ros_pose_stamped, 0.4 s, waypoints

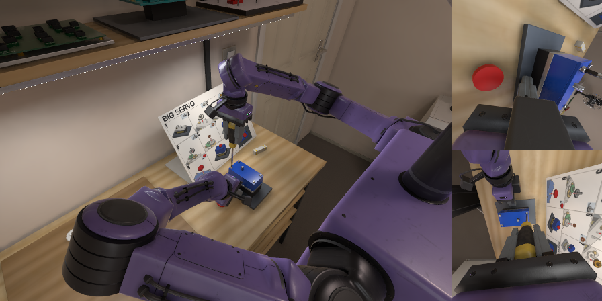R 479 20 1098, 0 0 -100, 98 22 0, 30. L 418 46 889, 7 -63 -77, 8 -77 64, 0. Base. Camera 108 388 1523, 54 -49 -68, -67 -75 1
right_pose: {position: {x: 0.4793, y: 0.0203, z: 1.0977}, orientation: {x: 0.626, y: 0.779, z: -0.001, w: 0.002}}
right_gripper: {position: 0.0298}
left_pose: {position: {x: 0.4180, y: 0.0458, z: 0.8891}, orientation: {x: 0.939, y: 0.051, z: 0.020, w: 0.338}}
left_gripper: {position: 0.0000}
base: {forward: 0.0000, left: 0.0000, turn_left: 0.000}

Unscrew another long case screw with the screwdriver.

right_pose: {position: {x: 0.4793, y: 0.0203, z: 1.1057}, orientation: {x: 0.700, y: 0.714, z: -0.001, w: 0.002}}
right_gripper: {position: 0.0204}
left_pose: {position: {x: 0.4183, y: 0.0463, z: 0.8846}, orientation: {x: 0.940, y: 0.051, z: 0.018, w: 0.336}}
left_gripper: {position: 0.0003}
